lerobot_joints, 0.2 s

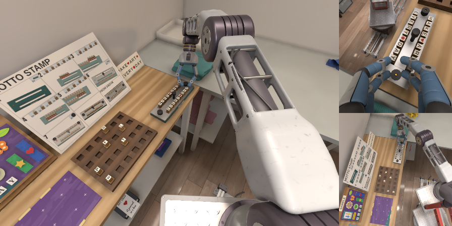R joints -9 75 41 8 98 -78, 894 135 32, -57 5 -82, 8 100 0, 18, tips 18 -16 147, 18 18 147, -18 20 147, -18 -19 147. Torso joints 430. Base. Head 2 52. Camera 278 193 578, 61 2 -79, 4 -100 0
{"j1.pos": -9.1, "j2.pos": 74.7, "j3.pos": 41.4, "j4.pos": 8.1, "j5.pos": 98.0, "j6.pos": -77.5, "grip.pos": 15, "thumb_x.pos": 18.4, "thumb_y.pos": -16.3, "thumb_z.pos": 147.0, "index_x.pos": 18.4, "index_y.pos": 18.1, "index_z.pos": 146.9, "middle_x.pos": -18.4, "middle_y.pos": 20.4, "middle_z.pos": 147.1, "ring_x.pos": -18.4, "ring_y.pos": -18.8, "ring_z.pos": 146.9, "t1.pos": 430.0, "forward.pos": 0.0, "left.pos": 0.0, "turn_left.pos": 0.0, "pan.pos": 2.3, "tilt.pos": 52.1}

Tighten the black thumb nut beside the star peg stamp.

{"j1.pos": -9.1, "j2.pos": 74.9, "j3.pos": 41.4, "j4.pos": 8.1, "j5.pos": 97.9, "j6.pos": -77.5, "grip.pos": 6, "thumb_x.pos": 18.4, "thumb_y.pos": -10.3, "thumb_z.pos": 147.0, "index_x.pos": 18.4, "index_y.pos": 12.1, "index_z.pos": 146.9, "middle_x.pos": -18.4, "middle_y.pos": 19.4, "middle_z.pos": 147.1, "ring_x.pos": -18.4, "ring_y.pos": -12.8, "ring_z.pos": 147.0, "t1.pos": 430.0, "forward.pos": 0.0, "left.pos": 0.0, "turn_left.pos": 0.0, "pan.pos": 2.4, "tilt.pos": 52.1}
